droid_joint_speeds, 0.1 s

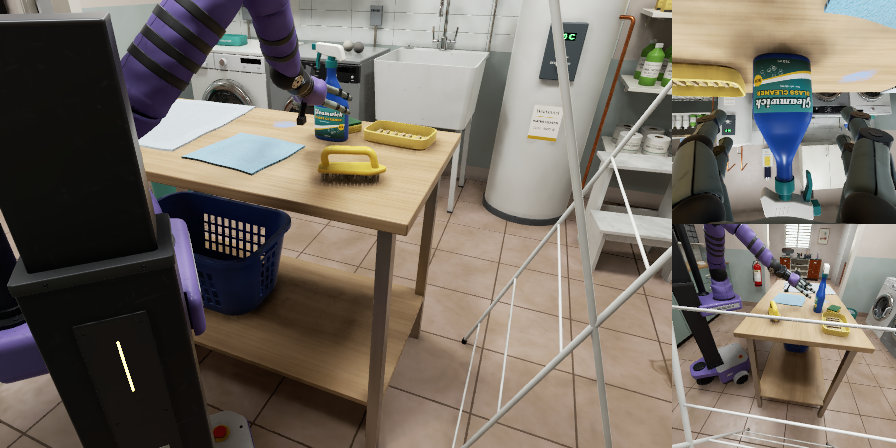R joints 99 37 50 116 3 -20 -124, 445 -517 956, 67 -57 -47, 65 76 0, 126, tips 18 -73 147, 18 73 147, -18 73 147, -18 -73 147. Torso joints 448. Camera -699 -103 1257, 81 -32 -49, -37 -93 0

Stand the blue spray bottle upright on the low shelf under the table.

[-0.46, 0.27, -0.35, -0.43, 0.14, 0.00, -0.08, 0.00, 0.000, 0.000, 0.000, 0.000, 0.000, 0.000, 0.000, 0.000, 0.000, 0.000, 0.000, 0.000, 0.000]
